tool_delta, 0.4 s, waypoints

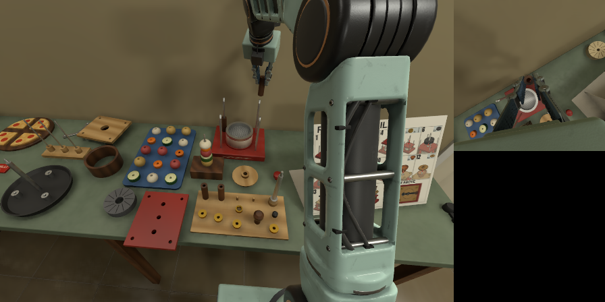R 126 349 693, 18 88 44, 93 -1 -36, 20. Base. Head 4 46. Camera 637, 0 72 69, 100 0 0

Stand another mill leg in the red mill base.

R438497612500500500489 B500500500 E501500
